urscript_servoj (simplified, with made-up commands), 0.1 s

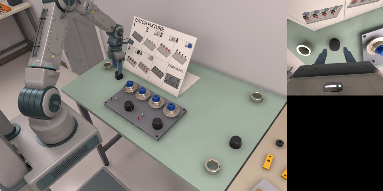R joints -30 46 -14 98 21 46 18, 534 188 64, -14 4 -99, -25 -97 -1, 55. Torso joints 611. Base. Camera -78 -729 850, 47 56 -68, 68 -72 -12
servoj([-0.5150, 0.8052, -0.2442, 1.7070, 0.3698, 0.8054, 0.3115])
rq_move(128)
set_torso([0.611])
set_base([0.000, 0.000, 0.0000])

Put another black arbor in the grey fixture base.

servoj([-0.5137, 0.8202, -0.2390, 1.7038, 0.3735, 0.7932, 0.3099])
set_base([0.000, 0.000, -0.0004])
